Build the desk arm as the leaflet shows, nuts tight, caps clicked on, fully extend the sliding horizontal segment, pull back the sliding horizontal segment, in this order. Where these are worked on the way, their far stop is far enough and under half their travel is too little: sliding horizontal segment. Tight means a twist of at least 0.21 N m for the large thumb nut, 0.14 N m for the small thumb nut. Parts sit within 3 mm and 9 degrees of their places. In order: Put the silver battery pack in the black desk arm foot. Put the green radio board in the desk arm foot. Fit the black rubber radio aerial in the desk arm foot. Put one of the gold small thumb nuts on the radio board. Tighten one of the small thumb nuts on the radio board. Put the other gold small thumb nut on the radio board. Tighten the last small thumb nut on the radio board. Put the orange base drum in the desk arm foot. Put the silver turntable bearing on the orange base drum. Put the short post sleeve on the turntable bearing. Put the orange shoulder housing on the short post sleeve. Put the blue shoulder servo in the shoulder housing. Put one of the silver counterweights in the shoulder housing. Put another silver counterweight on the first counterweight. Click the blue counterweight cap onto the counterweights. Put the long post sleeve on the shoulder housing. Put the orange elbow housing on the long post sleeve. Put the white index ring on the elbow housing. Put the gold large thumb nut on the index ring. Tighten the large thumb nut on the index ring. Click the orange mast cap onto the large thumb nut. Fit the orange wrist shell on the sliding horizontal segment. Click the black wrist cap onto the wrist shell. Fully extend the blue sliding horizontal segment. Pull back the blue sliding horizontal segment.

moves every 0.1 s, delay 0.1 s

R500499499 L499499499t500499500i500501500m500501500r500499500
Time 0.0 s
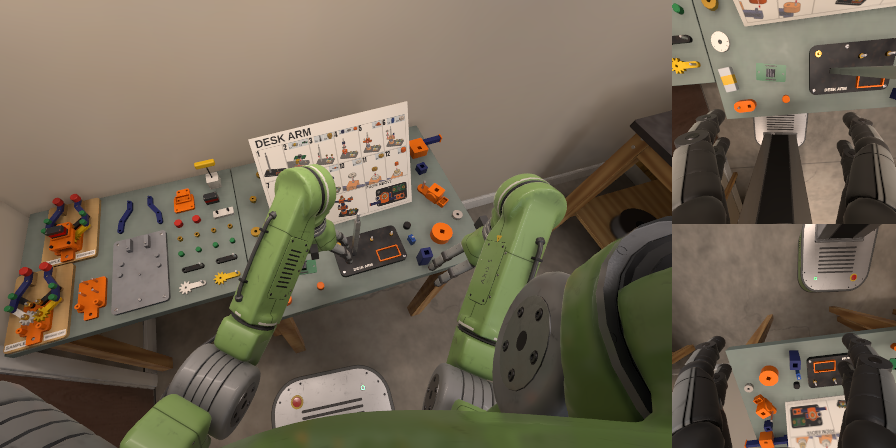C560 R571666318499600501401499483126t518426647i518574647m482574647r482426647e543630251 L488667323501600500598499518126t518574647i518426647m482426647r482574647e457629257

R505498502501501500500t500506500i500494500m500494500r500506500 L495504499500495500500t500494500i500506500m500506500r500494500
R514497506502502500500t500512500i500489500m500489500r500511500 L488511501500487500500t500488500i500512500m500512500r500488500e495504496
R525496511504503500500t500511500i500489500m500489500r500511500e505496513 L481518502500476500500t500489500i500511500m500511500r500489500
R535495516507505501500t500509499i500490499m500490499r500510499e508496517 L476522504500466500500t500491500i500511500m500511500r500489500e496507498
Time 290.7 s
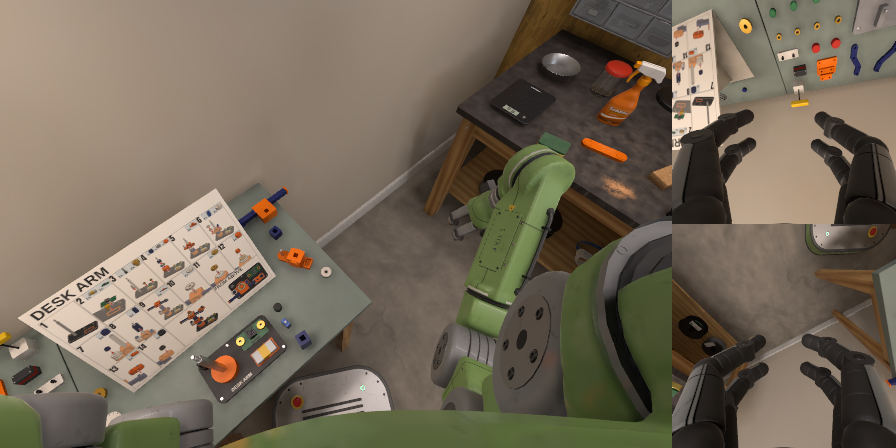C560 R576664342496598519401499483039t519472647i518528647m482527647r482473647e550634266 L339646251474582552410498457068t518542647i518458647m482458646r482542647e422630232

hold
hold
R490497498500498500500t500497500i500503500m500503500r500497500
R478495500500496500500t500495500i500505500m500506500r500494500
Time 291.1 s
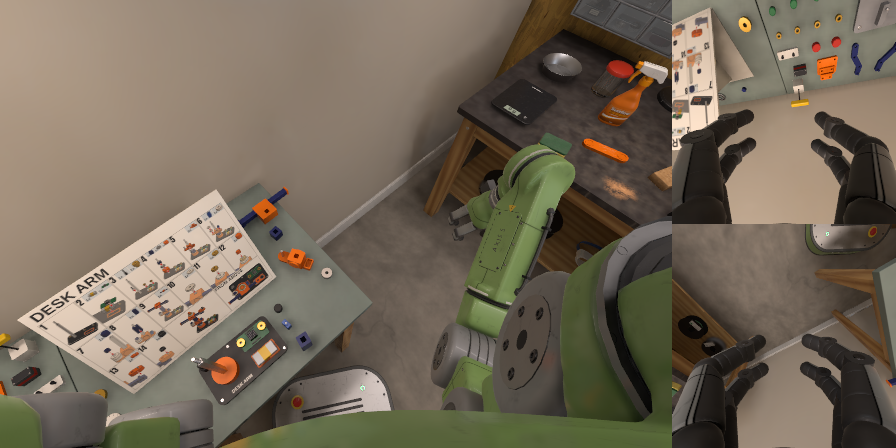C560 R576664342496598519401499483040t519472647i518528647m482527647r482473647e549633266 L339646251474582551410498457068t518542647i518458647m482458646r482542647e422630232

R473494501500494499500
R474494501500494499500
R474493501500494500500
R474493501500494500500
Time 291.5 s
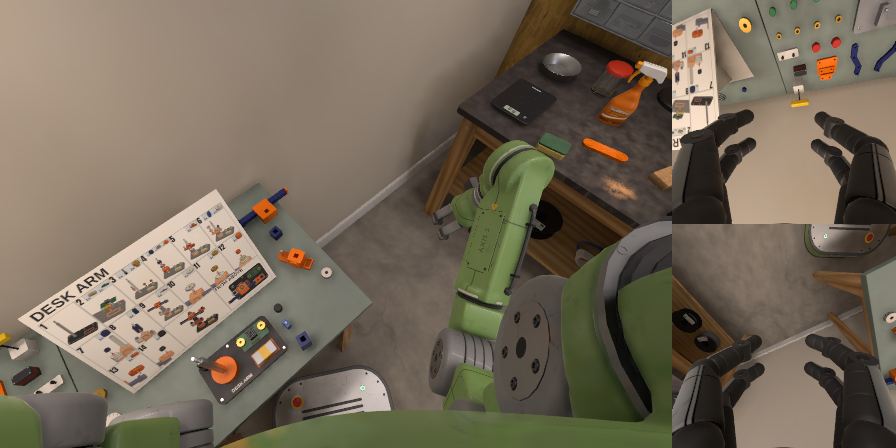C560 R565661342496598519403501475049t519468647i518532647m482533647r482467647e548633264 L339646251474582551410498457068t518542647i518458647m482458646r482542647e422630232

R474492501500493499500
R473492501500492499500
R471493501500492500500
R470493501500491500500
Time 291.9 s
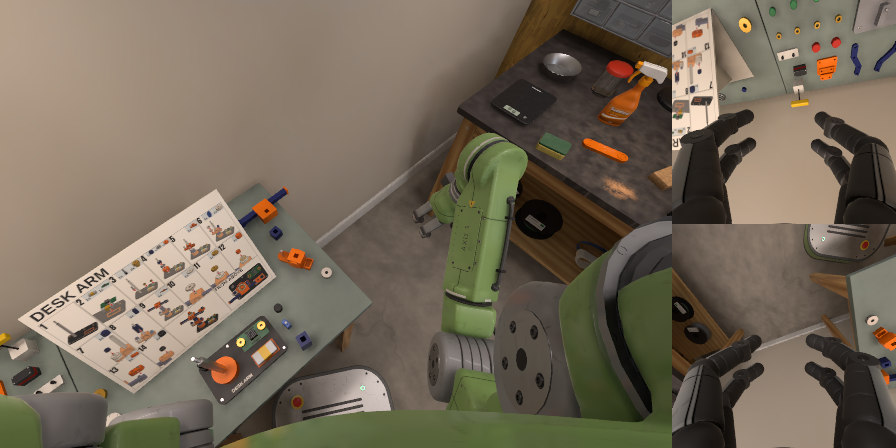C560 R554658343496598518406502466049t519468647i518533647m482533647r482467647e546631264 L339646251474582551410498457068t518542647i518458647m482458646r482542647e422630232

R470492501500491500500e497491499 Le500501500
R471491500500490499500
R470491500501490499500
R468492500501490500500
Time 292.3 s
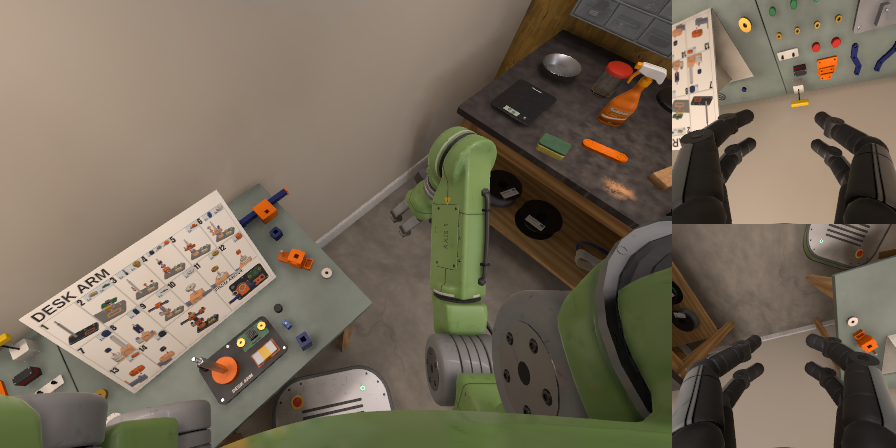C560 R541656343495598518412504453049t519468647i518533647m482533647r482467647e545629264 L339647251474582551410498457068t518542647i518458647m482458646r482542647e422631232

R459489501500486499500
R449487502500481498500
R443486503501478498500
R442486503501477499500
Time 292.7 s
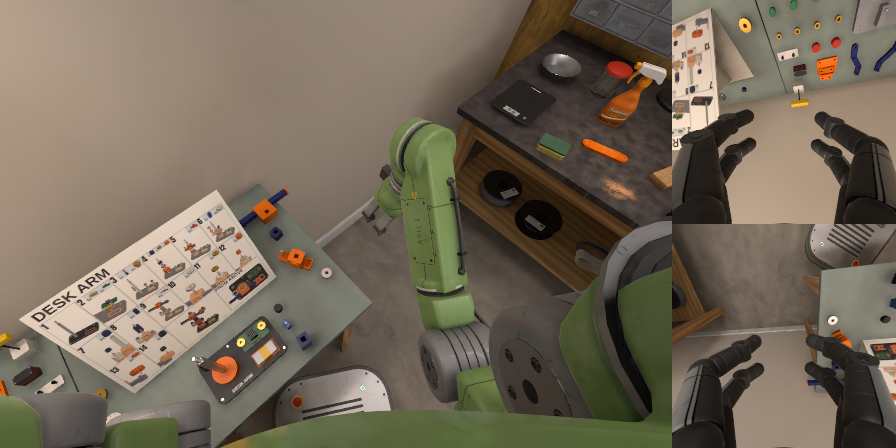C560 R522651344494598517424507435049t519468647i518533647m482533647r482467647e542626269 L339647251474582551410498457068t518542647i518458647m482458646r482542647e422631232

R442485502501476498500
R442485501501475498500
R441486500501475498500
R440487498501475499500
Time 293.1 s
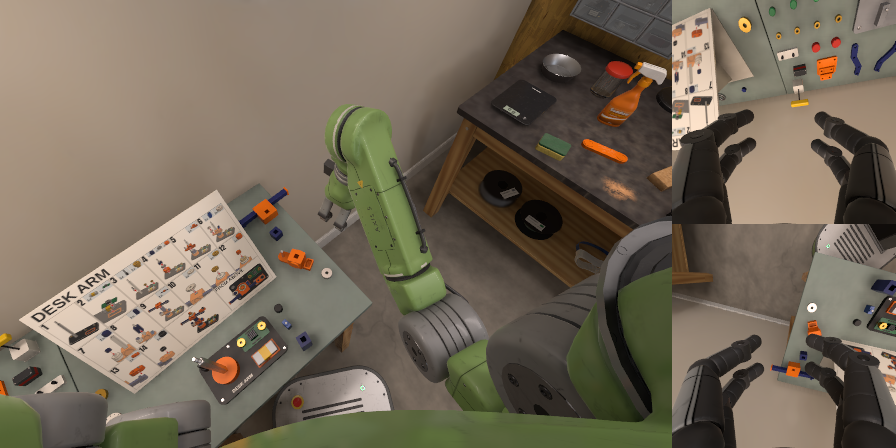C560 R498646345493599516450510414049t519468647i518533647m482533647r482467647e534620277 L339647251474582551410498457068t518542647i518458647m482458646r482542647e422631232

R440489494501475499500
R440491490501475499500
R442494487501475498500
R443497485502475498500
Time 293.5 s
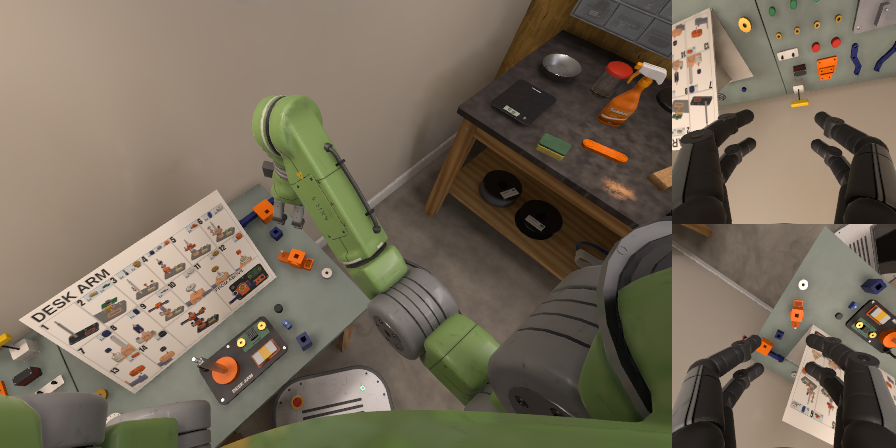C560 R473642342491599513483512402049t519468647i518533647m482533647r482467647e522615282 L339647251474582551410498457068t518542647i518458647m482458646r482542647e423631232

R442499483502475499500
R441500482502476500500
R441500483502477499500
R442500484502478499500
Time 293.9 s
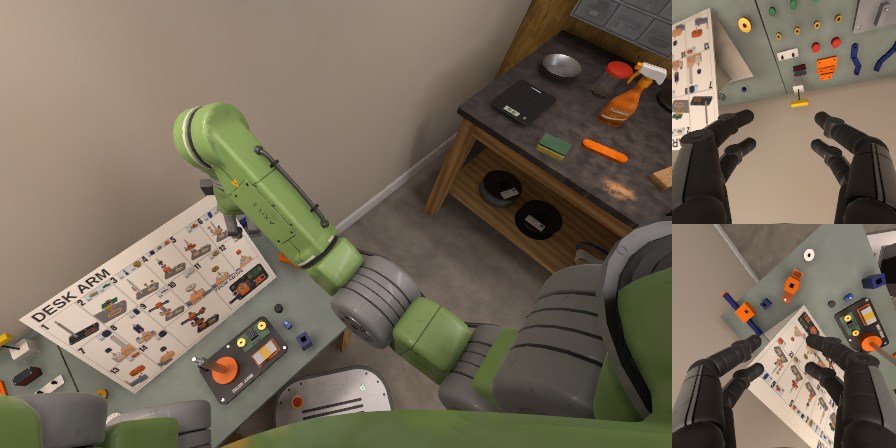C560 R448642336490599512518514403049t519468647i518533647m482533647r482467647e508611284 L339647251474582551410498457068t518542647i518458647m482458646r482542647e423631232

R442499484502479500500
R442499484502480500500
R444499483502481500500
R445498482502483500500
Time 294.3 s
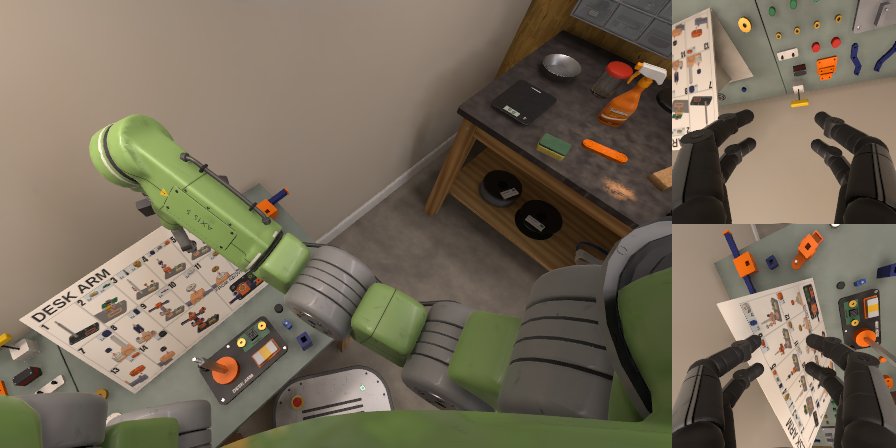C560 R424642329490599511546515412049t519468647i518533647m482533647r482467647e492604285 L339647251474582551410498457068t518542647i518458647m482458646r482542647e423631232

R446499483501485501500
R449499484501487501500
R458499487501490501500
R469498490501493501500e478470498 Le499501500
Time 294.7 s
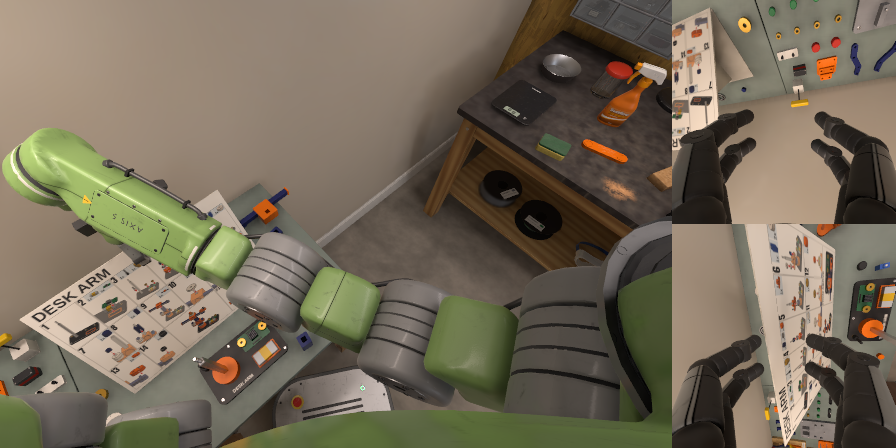C560 R402642322489599510563515424049t519468647i518533647m482533647r482467647e478593285 L339647251474582551410498457068t518542647i518458647m482458646r482542647e423631232

R484499495e488481499
Re496494500
hold
hold
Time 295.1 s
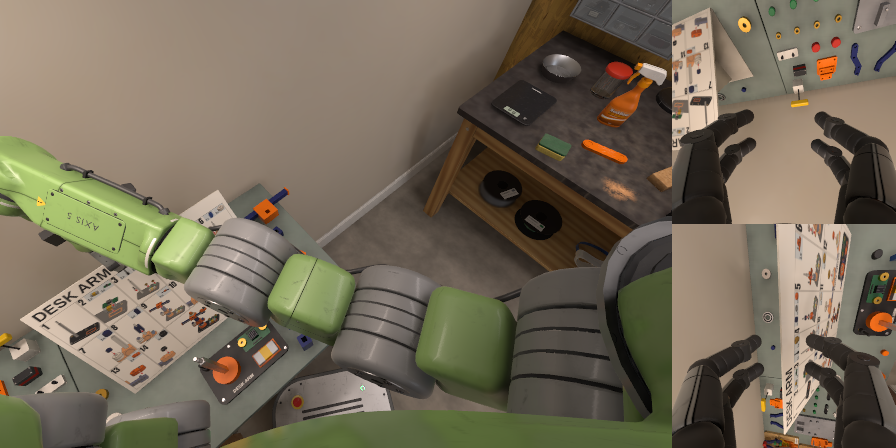C560 R396642320489599510566515427049t519468647i518533647m482533647r482467647e475588285 L340647251474582552410498457068t518542647i518458647m482458646r482542647e424632232

R502499500
hold
hold
hold
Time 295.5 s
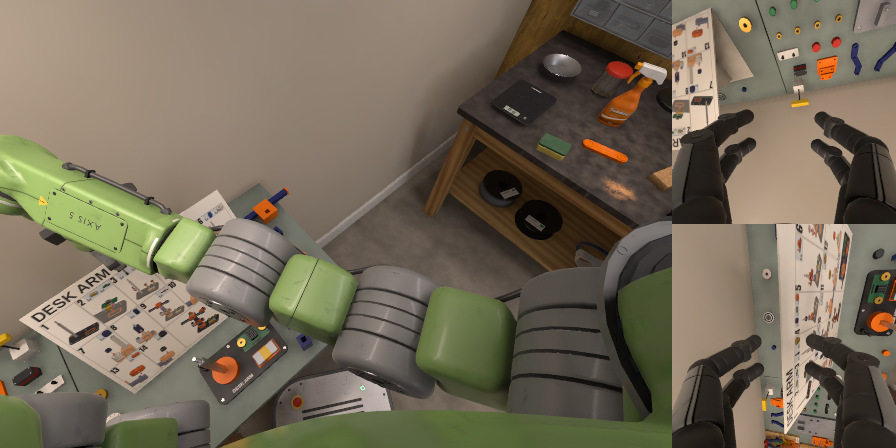C560 R396642320488599510566516427049t519468647i518533647m482533647r482467647e475588285 L339647251474582551410498457068t518542647i518458647m482458646r482542647e423632232

hold
R503499500
hold
hold
